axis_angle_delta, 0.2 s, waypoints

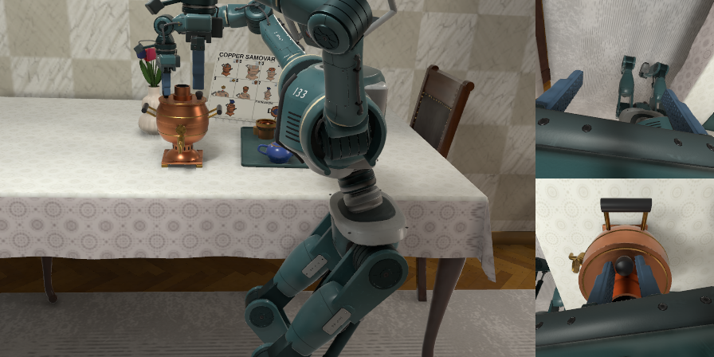R 469 -524 1026, 0 0 -100, 22 -98 0, 30. L 352 224 1230, 0 0 -100, 0 -100 0, 110. Base. Camera 334 1353 1466, -11 -92 -37, -99 9 5

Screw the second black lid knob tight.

right position: -0.1 0.1 0.0; rotation: 0.00 0.00 1.00 20.0
left position: 0.0 0.0 -0.1
base: 0.0 0.0 0.0
